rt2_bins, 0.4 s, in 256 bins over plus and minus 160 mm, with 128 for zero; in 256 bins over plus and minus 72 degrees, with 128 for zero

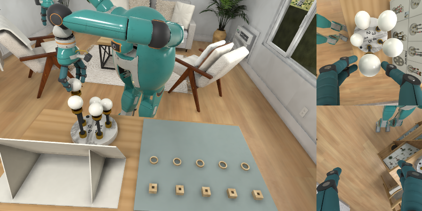R 353 -305 326, 0 0 -100, 0 100 0, 126, tips 0 -75 146, 12 74 147, -12 74 147. L 525 132 250, 0 0 -100, 91 41 0, 54, tips 0 36 145, 12 -35 147, -12 -35 146. Base. Camera 833 721 646, -66 -43 -62, -60 79 10

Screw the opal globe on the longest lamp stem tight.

0 128 128 128 128 128 128 0 128 128 128 128 128 128 128 128 128 128 128 128 128 129 209 145 128 128 128 128 128 128 128 128 128 128 128 128
